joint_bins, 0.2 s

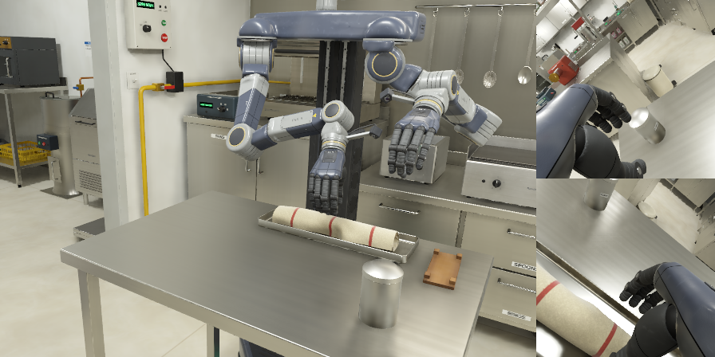R joints -31 39 -55 85 -4 -92 76, 346 210 83, 0 12 -99, 99 16 2, 71, tips 10 -8 124, 21 77 125, 4 78 125, -12 76 122, -28 77 109. L joints 106 60 -83 121 58 -55 10, 438 379 225, 34 0 -94, -94 0 -34, 49, tips 15 -14 124, 21 -79 125, 4 -79 126, -12 -80 122, -28 -81 109. Torso joints 650. Base. Camera 1314 612 448, -82 -51 -28, -53 85 3

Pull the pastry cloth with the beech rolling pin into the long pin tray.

130 127 127 131 127 125 127 197 130 130 128 128 136 128 128 136 128 128 136 129 128 136 126 128 128 128 128 128 128 128 131 128 128 128 128 128 128 128 128 128 128 128 128 128 128 128 128 128 128 128
